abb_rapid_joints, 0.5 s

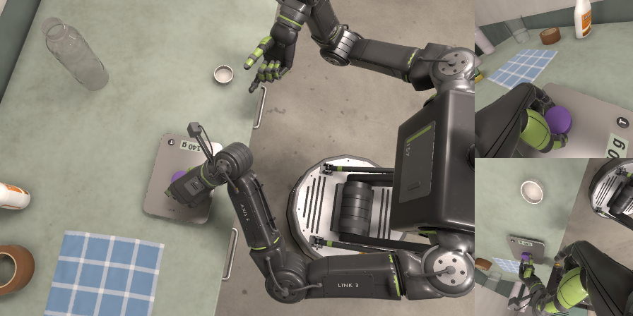R joints 52 24 -4 106 83 -106 173, 504 -126 176, 44 90 2, -16 11 -98, 53, tips 15 0 125, 15 93 126, 6 43 74, -10 40 66, -21 39 59. L joints 70 17 -54 85 22 -106 98, 629 126 38, 28 -19 -94, -61 -79 -2, 33, tips 15 -13 124, 15 -78 125, 6 -45 62, -10 -43 56, -22 -42 50. Torso joints 330. Camera 457 260 935, 5 -24 -97, -98 -20 0
T_ROB_R: MoveAbsJ [51.7,23.8,-3.5,106.2,82.7,-106.0,172.8], vmax, fine, tool0;
T_ROB_R: g_MoveTo 53.2;
T_ROB_R: Set_thumb [14.6,-0.1,124.6];
T_ROB_R: Set_index [14.7,93.0,125.8];
T_ROB_R: Set_middle [6.0,43.3,73.8];
T_ROB_R: Set_ring [-9.6,40.3,65.9];
T_ROB_R: Set_little [-21.0,39.0,59.3];
T_ROB_L: MoveAbsJ [69.9,17.3,-53.5,85.1,21.6,-106.0,97.9], vmax, fine, tool0;
T_ROB_L: g_MoveTo 33.0;
T_ROB_L: Set_thumb [15.0,-13.2,124.3];
T_ROB_L: Set_index [14.9,-77.6,125.3];
T_ROB_L: Set_middle [6.1,-44.8,62.3];
T_ROB_L: Set_ring [-10.5,-43.2,55.7];
T_ROB_L: Set_little [-22.1,-42.1,50.4];
Set_torso [329.5];

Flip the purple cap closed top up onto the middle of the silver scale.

T_ROB_R: MoveAbsJ [51.7,23.8,-3.6,106.1,82.7,-106.1,172.8], vmax, fine, tool0;
T_ROB_R: g_MoveTo 53.3;
T_ROB_R: Set_thumb [14.7,0.0,124.7];
T_ROB_R: Set_index [14.6,93.0,125.8];
T_ROB_R: Set_middle [6.0,43.3,73.9];
T_ROB_R: Set_ring [-9.7,40.2,66.0];
T_ROB_R: Set_little [-21.6,39.0,59.4];
T_ROB_L: MoveAbsJ [69.9,17.4,-53.5,85.0,21.5,-105.9,97.9], vmax, fine, tool0;
T_ROB_L: g_MoveTo 53.1;
T_ROB_L: Set_thumb [15.0,0.3,124.4];
T_ROB_L: Set_index [14.8,-93.4,125.3];
T_ROB_L: Set_middle [6.1,-42.8,69.3];
T_ROB_L: Set_ring [-10.5,-41.2,61.7];
T_ROB_L: Set_little [-21.1,-40.1,55.4];
